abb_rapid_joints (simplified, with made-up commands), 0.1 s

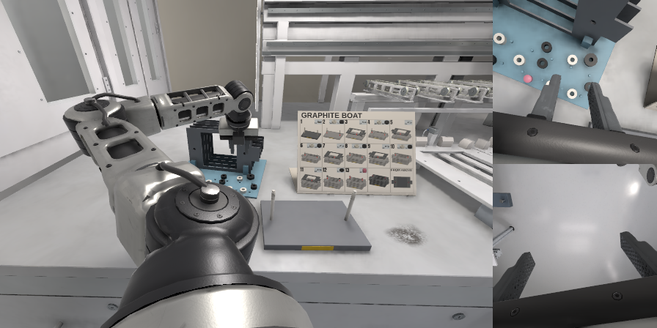R joints 95 19 68 110 79 108 49, 160 -554 1023, 0 0 -100, 0 100 0, 110. L joints 77 126 -73 105 75 -79 -122, 178 684 993, 10 45 -88, 97 -23 -1, 36. Torso joints 358. Base. Head 77 28. Camera 61 89 1259, 20 86 -47, 97 -23 0
T_ROB_R: MoveAbsJ [94.6,18.6,68.1,109.7,78.6,107.6,49.0], v10, fine, tool0;
T_ROB_R: g_MoveTo 110.0;
T_ROB_L: MoveAbsJ [77.2,126.4,-73.1,105.0,75.4,-79.5,-122.3], v10, fine, tool0;
T_ROB_L: g_MoveTo 36.1;
Set_torso [357.8];
Set_base [0.0,0.0,0.0];
Set_head [76.8,27.8];

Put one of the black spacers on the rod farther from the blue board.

T_ROB_L: MoveAbsJ [76.7,122.4,-80.3,104.1,73.5,-72.3,-120.1], v400, fine, tool0;
Set_base [-0.1,0.0,0.0];
Set_head [76.7,27.8];
